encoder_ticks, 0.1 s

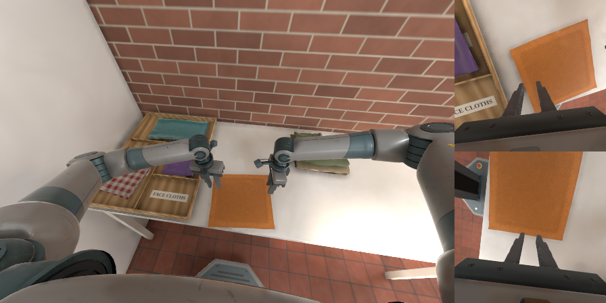R joints 80 31 -112 108 73 -68 -13, 512 -135 892, -3 -1 -100, 99 10 -3, 32. L joints 50 37 -74 114 61 -86 66, 486 120 896, -1 -15 -99, -11 -98 15, 33. Torso joints 857. Base. Head 8 50. Camera 133 11 1578, 63 9 -77, 14 -99 0
2955,2400,771,3278,2881,1278,1895,32,2619,2464,1208,3348,2741,1067,2794,33,857,0,0,2048,2138,2617

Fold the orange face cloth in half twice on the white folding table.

2955,2390,776,3244,2896,1281,1867,32,2652,2451,1176,3317,2744,1071,2656,33,857,0,0,2048,2138,2617
